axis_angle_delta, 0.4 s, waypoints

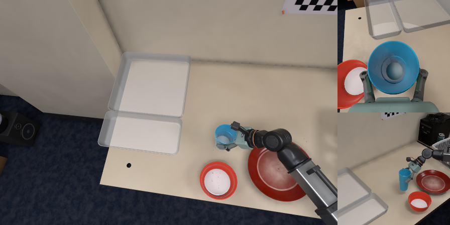R 621 570 146, 18 73 -66, 97 -22 1, 73. Base. Camera 311 647 1069, 39 16 -91, 15 -98 -11

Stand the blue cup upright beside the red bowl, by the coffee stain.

position: 0.1 0.9 -4.2; rotation: 0.18 0.38 -0.91 2.0; gripper: 5.5
base: 0.0 0.0 0.0
